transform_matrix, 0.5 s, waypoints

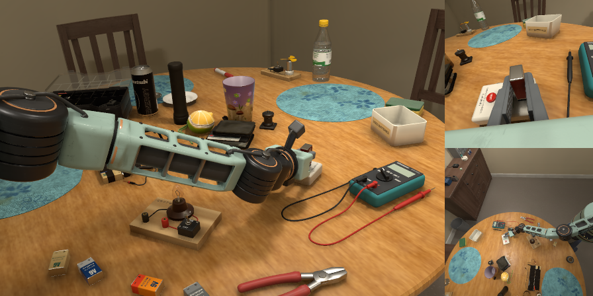R 798 -486 807, 91 -34 -25, -35 -94 -1, 16. Camera -15 -540 1244, 85 26 -46, 27 -96 -6
matrix: 0.237 -0.349 0.907 0.798 -0.095 -0.937 -0.336 -0.486 0.967 -0.007 -0.255 0.807; gripper: 0.016

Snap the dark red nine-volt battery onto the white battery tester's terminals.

matrix: 0.237 -0.348 0.907 0.797 -0.096 -0.938 -0.334 -0.486 0.967 -0.008 -0.256 0.804; gripper: 0.031
